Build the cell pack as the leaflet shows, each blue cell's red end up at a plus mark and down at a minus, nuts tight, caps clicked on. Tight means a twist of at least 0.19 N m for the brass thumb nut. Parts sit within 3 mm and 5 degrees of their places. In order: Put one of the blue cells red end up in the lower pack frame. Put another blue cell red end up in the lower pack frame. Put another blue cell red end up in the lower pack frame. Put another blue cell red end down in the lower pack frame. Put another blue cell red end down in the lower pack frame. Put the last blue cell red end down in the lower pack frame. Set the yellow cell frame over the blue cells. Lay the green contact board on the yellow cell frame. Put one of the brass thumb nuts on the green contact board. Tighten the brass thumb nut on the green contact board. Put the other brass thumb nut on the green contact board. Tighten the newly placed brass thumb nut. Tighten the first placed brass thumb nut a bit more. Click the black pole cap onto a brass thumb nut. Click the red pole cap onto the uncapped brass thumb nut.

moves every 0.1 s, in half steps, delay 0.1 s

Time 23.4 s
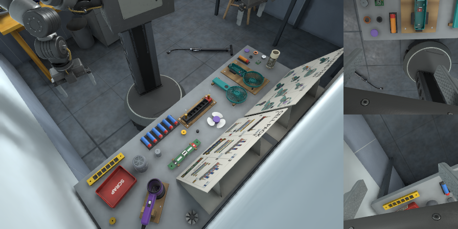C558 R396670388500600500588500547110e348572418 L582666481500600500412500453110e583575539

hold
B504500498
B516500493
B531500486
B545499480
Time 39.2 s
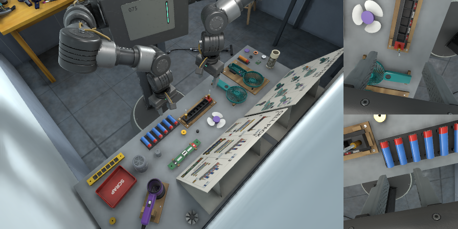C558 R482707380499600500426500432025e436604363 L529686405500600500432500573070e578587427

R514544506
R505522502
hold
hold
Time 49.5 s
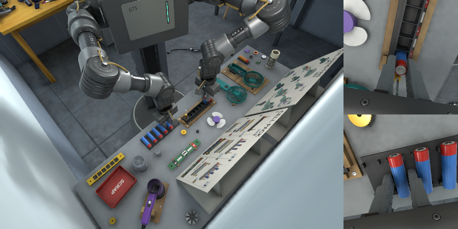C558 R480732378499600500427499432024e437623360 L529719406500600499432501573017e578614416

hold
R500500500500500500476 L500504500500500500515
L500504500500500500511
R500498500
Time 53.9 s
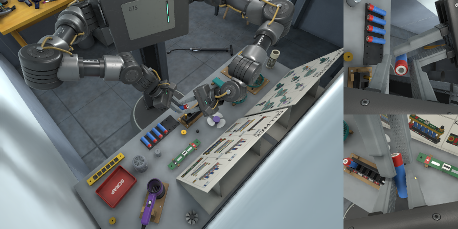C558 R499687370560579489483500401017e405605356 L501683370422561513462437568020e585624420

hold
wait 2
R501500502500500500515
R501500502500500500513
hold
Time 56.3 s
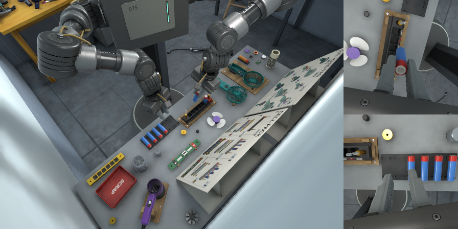C558 R479702372515599493438504422024e421600360 L518691393482598502433486573017e577596421

R473554505512524523500 L514510531496500470500e454474481
R481556503509518518500 L508506521498500483500e471486488
R492552502
R497538499502502504500
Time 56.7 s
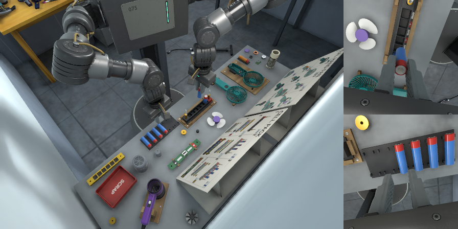C558 R474713372500600500427500432024e427608359 L521693399500600500432500573017e570593418

L500500500
R500504500
hold
hold
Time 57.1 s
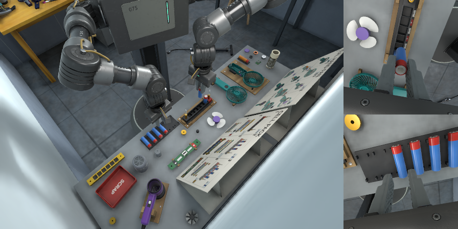C558 R474717372499600500427500432024e428610359 L521693399500600500432500573017e571593418

R500508500 L500524500
R500518500 L500552500
R500526500 L500580500
R500530500 L502588499
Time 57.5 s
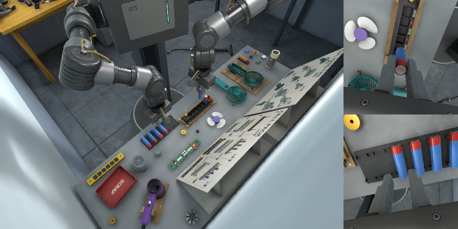C558 R474719372499600500427500432024e428612358 L521699399500600500432500573017e570600415

R500534500 L502578499498500501500
R500536500 L500558500e495544485
R500534500 L499542503
R499534503 L498536501
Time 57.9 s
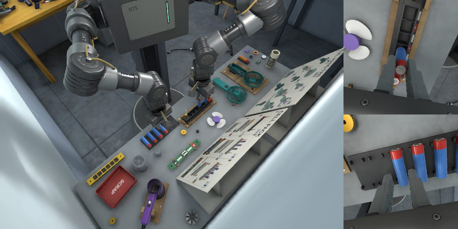C558 R474725372499600500427500432024e430618358 L521714398499600499432500573017e570610412

R498532501e498538496 L500530500
R500526500e493538495 L500524500
R500514500
R500504500 L500504500
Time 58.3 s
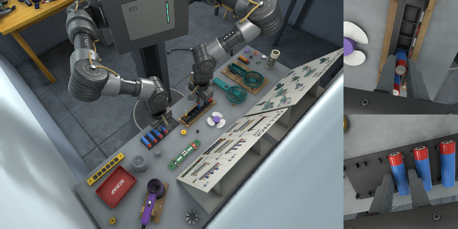C558 R474731372499600500427500432024e429624357 L521719399499600499432500573017e569614411

hold
hold
hold
R500500500500500500476 L501502502500500500515
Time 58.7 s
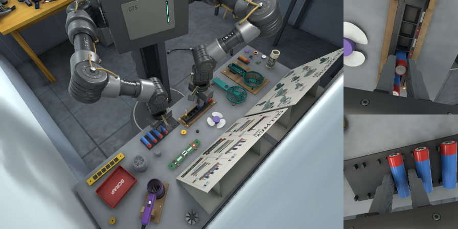C558 R474732372499600500427500432024e429624357 L521719399499600499432500573017e570614411

L501502502500500500511
hold
hold
hold
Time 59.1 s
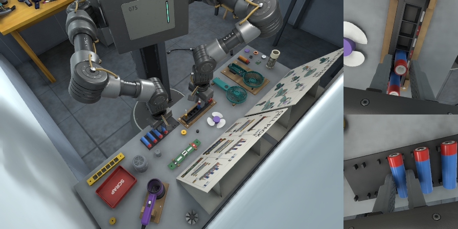C558 R474732372499600500427499432017e429624357 L521720399499600499432500573028e570614411

hold
R500494500 L500488500
R500482500 L500470500
R500460500 L500456500
R501438502499500498500 L498452501
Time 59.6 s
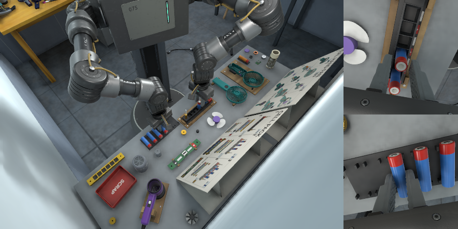C558 R474728372499600500427500432017e428621357 L521715398499600499432500573028e570611412

R504428503498496496500 L497446499501500502505
R510432502495492491500 L495432494501500506500
R515446504494486488500 L490430485504500516500e530456532
R518460504491482482500 L484444477505500527500e543476536
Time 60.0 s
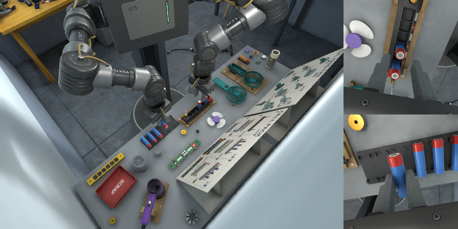C558 R476715373505600497430501428017e424612357 L520703397495600500432497573033e573602416

R521468507489478479500 L479458468507500537500
R523470506489476479500 L479464463506500539500
R523472506489476479500 L478466462507500541500
R523472506489478479500 L477466464507500541503
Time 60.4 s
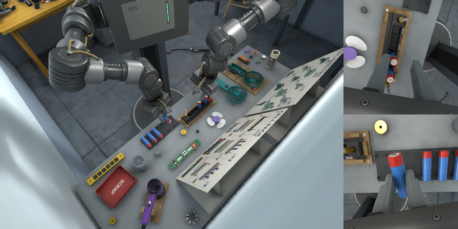C558 R480709374520598492443504418017e420609357 L516695391470595504435476572033e583604422

R521470507488478477500 L477466464507500541500
R524470508488476477500e472490498 L477464464506500539495
R522470509488476477500e470496497 L477466464506500539500
R522470509488476477500 L477464464506500542500
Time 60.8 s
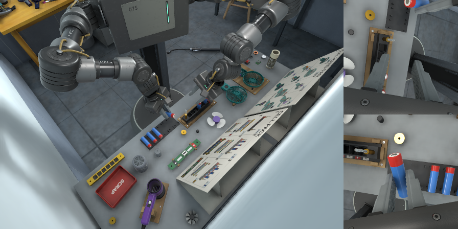C558 R485703375536593488458505410017e414607356 L511688384445583509445456571030e588611425

R522470509488478477500 L477464464507500541500
R522470509489478479500 L476466465506500539500
R521470507489478479500 L472478471506500533500
R520472508489478479500 L465498484503500523500
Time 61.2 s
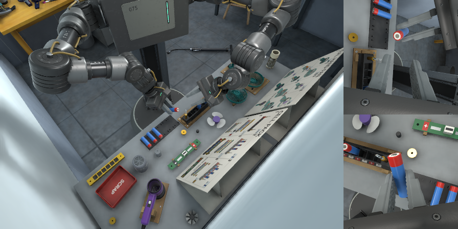C558 R489697377551585488472503404017e407610355 L507682377426566513459440569030e590619425

R518474509491482482500 L462512495502500513500
R512480505493486486500 L465518502
R506488504 L479514504e492506493
R503496501498496496500
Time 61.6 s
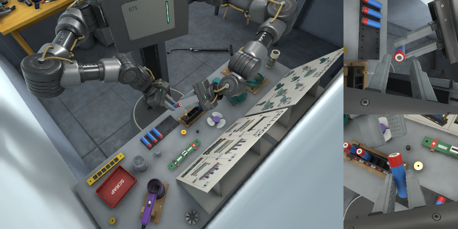C558 R492694378560579489482500402017e401613355 L500684377422562513462437568030e588624423

hold
hold
L500500500
hold
L494506501
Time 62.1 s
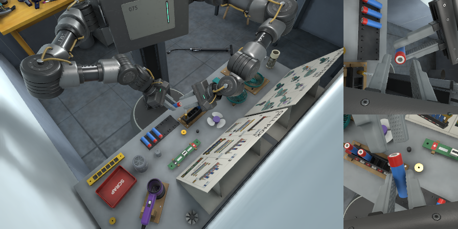C558 R492694378560579489483500401017e401613355 L500685377422562513462437568030e588623423

L487510502
R501500502 L479518504
L475520504
L476520505
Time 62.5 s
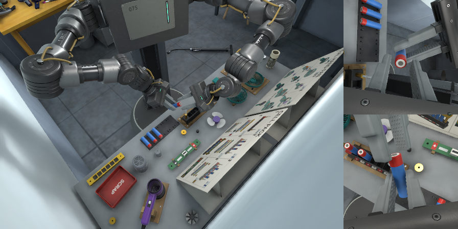C558 R492694378560579489483500401017e401613355 L497688377422562513462437568030e586626421

L481514503
L490508503
hold
hold
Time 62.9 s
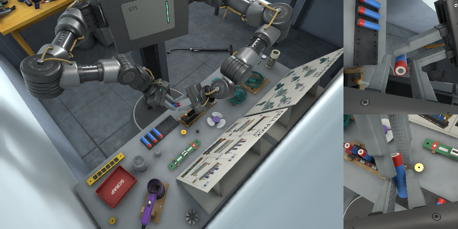C558 R492694378560579489483500401017e401613355 L494690378422562513462437568030e585627420

L500500500500500500470
hold
hold
hold
hold
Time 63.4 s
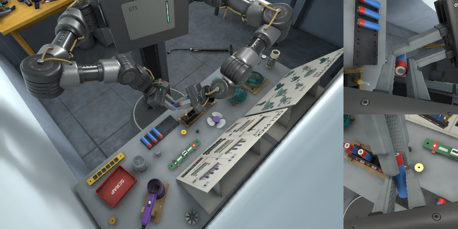C558 R492694378560579489483500401017e401613355 L494690378422562513462437568017e585627420

hold
R500498500500500500515
R500498500500500500513
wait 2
R498498501 L502498499
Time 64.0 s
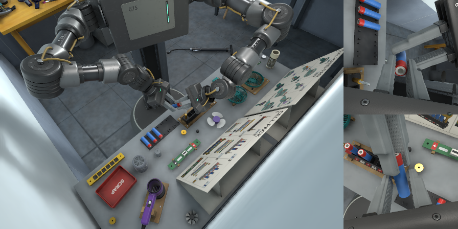C558 R492693378560579489483500401030e401613355 L494690378422562513462437568017e585627420

R487488502 L511490499
R477478503501502502494 L524484499498500496500
R468476498504508507500 L531484504497500486500
R462484495506514512500 L533490512496500475500
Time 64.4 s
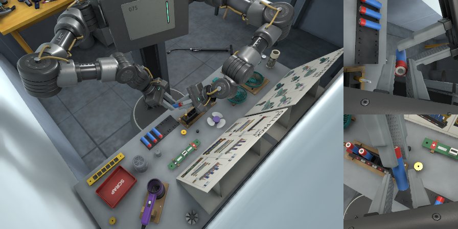C558 R489691378560579489482500402024e399609355 L497688377423563513461438568017e587624421

R464504487510520520500 L528500520494500465500
R468524480514526524500e531466509 L524508521494500461500
R472536476514528529500e544474507 L521512523494500458500
R472538476514530529500e543484505 L522512522494500456500
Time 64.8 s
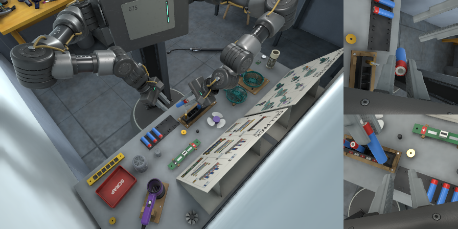C558 R482692375547587488468504406024e403602357 L503688381440579510448452570017e584613421

R472536476514530529500e540492504 L521512523494500456500
R472534476514530529500 L521510523492500457500
R471534479514528529500 L521510523493500459500e452444484
R471536479514528527500 L522510522493500459500
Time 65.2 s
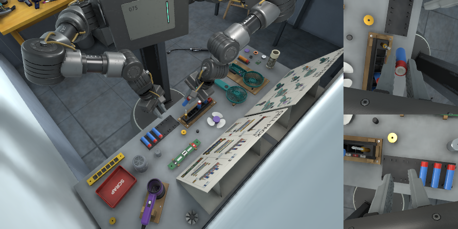C558 R477700371527596490448505415024e410602358 L507691385465594505437473572017e576602418

R474534480514528527500 L522508522494500458500
R472536480514528527500 L521508523495500460500
R476542483513524525500 L515504517495500469500
R479550486510520520500 L511504512497500477500
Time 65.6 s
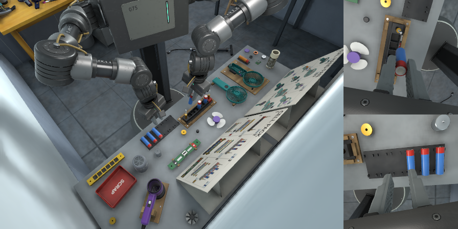C558 R472707367508600496432502426024e417605357 L511692390492600501432494573017e565595414

R488552490506514512500 L505502506498500487500
R496544496
R499526498501502502500 L501500502
R500510500
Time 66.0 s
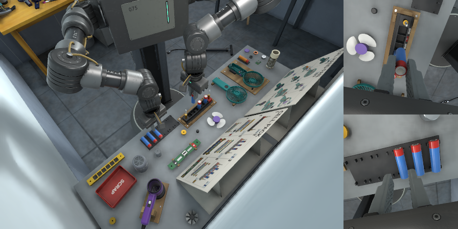C558 R469716365500600500427500432024e420612356 L513693391500600500432500573017e562594413

hold
hold
hold
R500508500 L499524498
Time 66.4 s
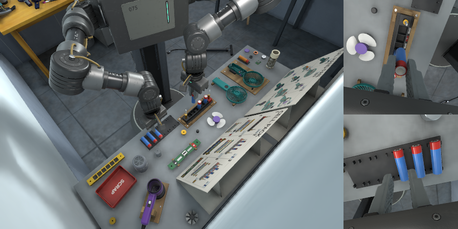C558 R469717365500600500427500432024e420612356 L513693391500600500432500573017e562594413

R500516500 L499552498
R500526500 L500578500
R499532498 L500588500e492562475
R500534500 L500576500
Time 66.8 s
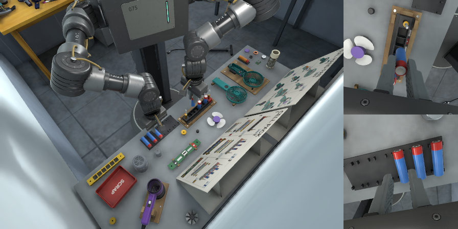C558 R469720365500600500427500432024e421615356 L513704391500600500432499573017e561604409

R500534500 L498558501
R499534503e512522501 L500542500
R498536501 L501536502
R500532500 L501530502
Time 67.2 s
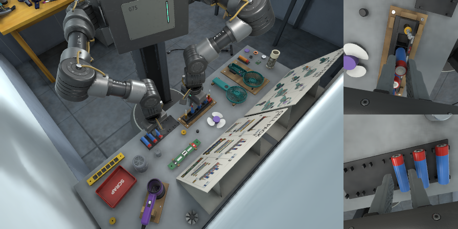C558 R469727365500600500427500432024e422620356 L512715391500600500432500573017e560612407

R500524500 L500524500
R500514500
L500504500
R500500500
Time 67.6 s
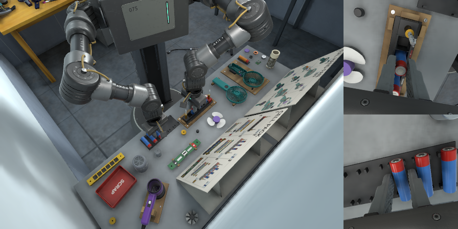C558 R469732365500600500427500432024e423623356 L513719391500600500432500573017e560614406

hold
L500500500
R500500500500500500476 L500500500500500500515
L500500500500500500511
hold
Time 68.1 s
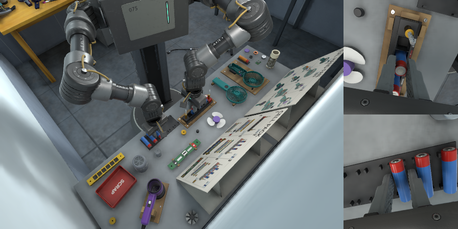C558 R469732365500600500427500432024e423623356 L513719391500600500432500573017e560614406

hold
hold
hold
hold
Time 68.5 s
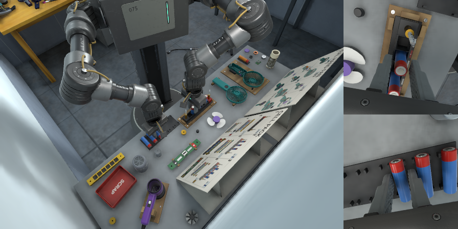C558 R469732365500600500427500432017e423623356 L513719391500600500432500573028e560614406

hold
R500490500 L500490500
R500472500 L500472500
R502446499 L500456500
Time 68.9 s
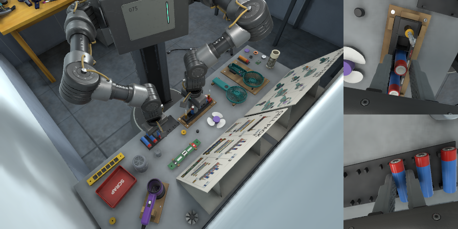C558 R469730365500600500427500432017e422622356 L513717391499600500432500573028e561613407

R503422501501504502500 L498454501
R509420500504512500500 L498450501498500501505e504456512
R517436498510524502500 L499438498495500503500
R523458497514532502500 L500434491490500507500
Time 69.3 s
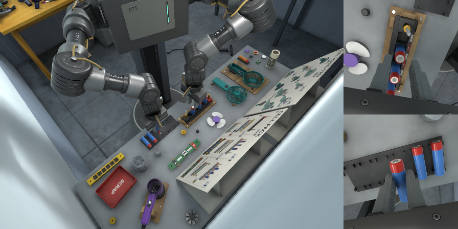C558 R471715365500600503421502438017e420612356 L512707391499600498432501573032e562604409

R527468495516538501500 L499444485483500515500
R529470495516538501500 L498458479477500521500
R529472495516540501500 L499464476473500522500
R529472495516538501500 L497468477471500523500
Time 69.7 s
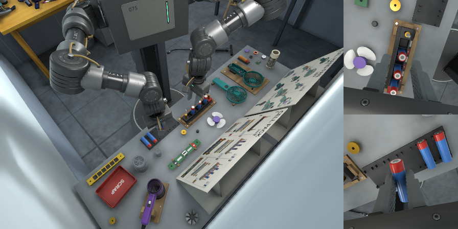C558 R476709364501599514408507461017e421611357 L512697387487598484432503573033e572600416

R529472495515540499500 L496468475471500523500
R529472495515538499500e503498501 L496470475471500523503e563516540
R530472496516540501500 L496468475471502523500e561522541
R529472495516538501500 L497468477470500524500e563528544
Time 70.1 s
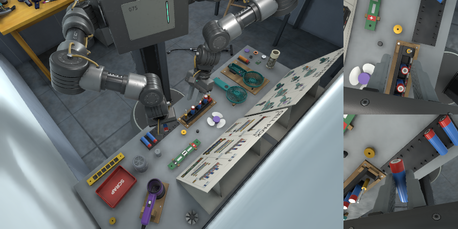C558 R482704362506597523401509488017e421611357 L511691382472590466431506572036e584603424

R530472494516540501500 L497466477471500526494e561536545
R530472494515538499500 L499466476471500526500
R530472494516540501500 L499464476470500524500
R530472494516538501500 L497466477471500523500
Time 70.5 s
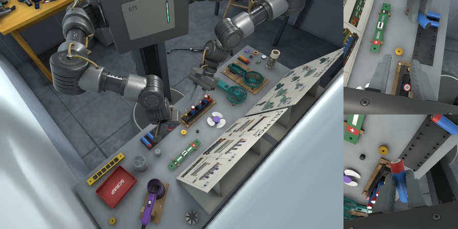C558 R488699361513594531402509515017e421613356 L511685377458575449430508571030e595611432

R530470494516538501500 L498466479471500523500
R530470494515538499500 L497466477471500523500
R530470494515540499500 L497470477473500522500
R529472492516540501500 L490482471478500518500
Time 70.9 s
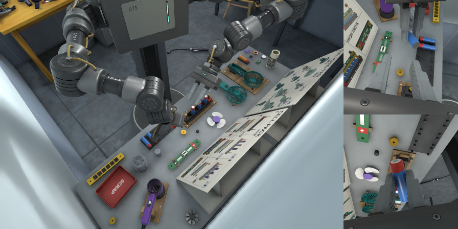C558 R494693360522590536409506542017e421615356 L510678373448557437428510569030e603622440

R529472490516538501500 L483500466486500512500
R525476492513534500500 L478512469492500506500
R520482495511524499500 L479514477
R513488498506514499500 L487510487
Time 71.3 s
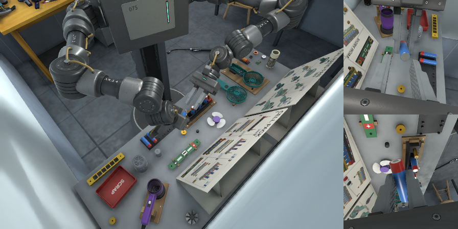C558 R499688358531587539421500561017e420617356 L507679367445550434428511568030e602630438

L495504494
R501498502500502500500
hold
hold
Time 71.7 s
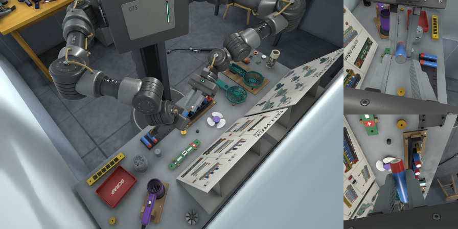C558 R500687358532587539423500564017e420617355 L506680366445550433428511568030e602631437

R500498500 L493504495e495498491
L490508489e491502487
L484514481e485508479
L482518478e482516478
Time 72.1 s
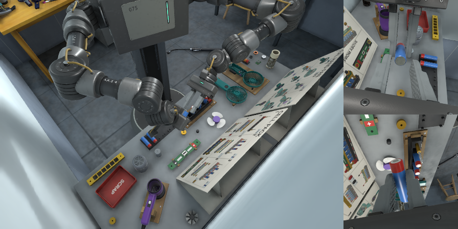C558 R500687358532587539423500564017e420617356 L504681364445550433428511568030e600631435

L480518479e484514477
L485512483e487508482
hold
hold
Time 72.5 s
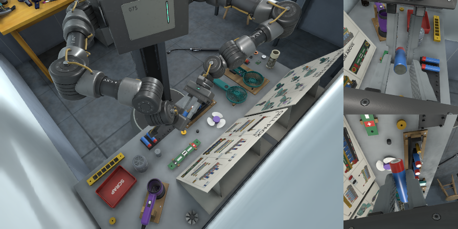C558 R500687358532587539423500564017e420617356 L501684360445550433428511568030e597633431

L500500500
L500500500500500500470
hold
hold
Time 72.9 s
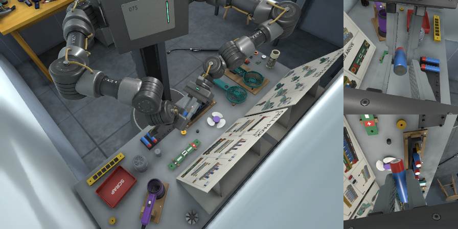C558 R500687358532587539423500564017e420617356 L501684360445550433428511568018e597633431

hold
R500500500500500500515
R500500500500500500513
hold
hold
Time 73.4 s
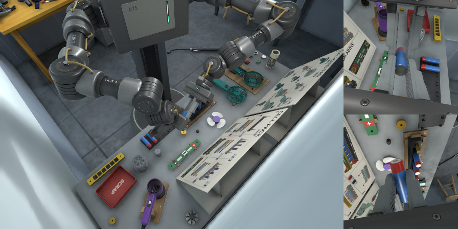C558 R500687358532586539423500564025e420617356 L501684360445550433428511568017e597633431

hold
hold
R496492497 L505496506
R491478491 L513490516
R482468487497494499494 L522488531506500495500
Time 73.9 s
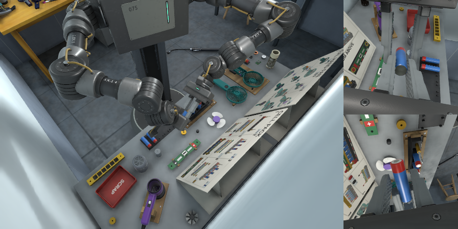C558 R499686358532586539423500564030e419616356 L502684361445550433428511568017e598633433

R473472487493486499500 L528492546516500487500
R467488492489476501500 L529502553524500481500
R464508496487468500505 L527512554530500476500
R465524502487462500500 L526518552533500472500e472412480
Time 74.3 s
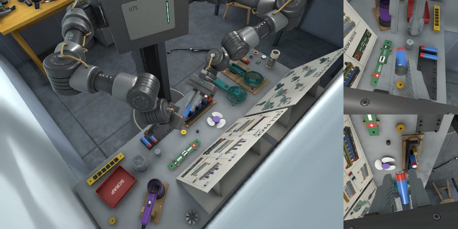C558 R494682356527588538416503554024e418611356 L507683370449561439429510569017e599621434

R464530505484460499500 L528520551535500471500e467412479
R465530506484460499500 L529518553535500471500
R465526506484460499500 L528518555533500472500
R465526506485462501500e497482504 L528516555533500472500
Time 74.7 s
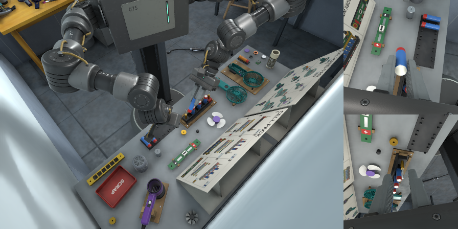C558 R487688356518592535405508529024e418609356 L513687380463582456430507571017e592606431

R466528504482462500500 L528516555535500471500
R466530504482460500500 L530516554535500471500
R466528504484460499500 L530516554535500471500
R466528504485460501500 L527514554533500472500
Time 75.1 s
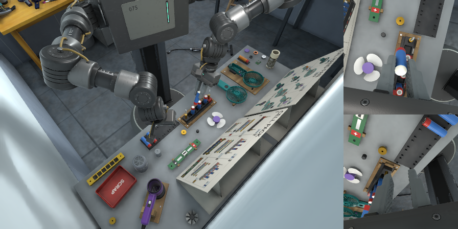C558 R481694357510596527400510502024e417606357 L519690391479595475431504573017e584597426

R466528504484462499500 L527514554533500472500
R466528504484460499500 L524512548530500476500e452474475
R466528504484462499500 L518508536522500482500
R468528503485460501500 L511504521514500488500
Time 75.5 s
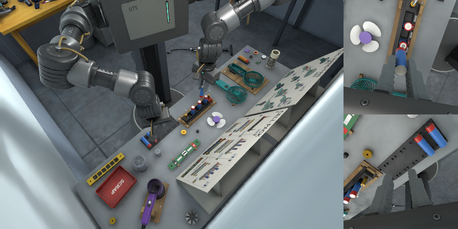C558 R474699358504598519404509474024e415605357 L524692400496600495432501573017e576592422

R468528503484462499500 L505502511
R470526504484460499500
R469526505484462499500
R470532504485464501500
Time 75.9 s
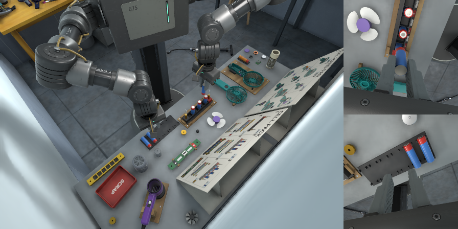C558 R468705359501600509414505449024e413605357 L525693402500600500432500573017e575592421

R472542503487468500500
R482548500491476500500e504522496
R491548500496486500500e506526495
R496536500e507520496
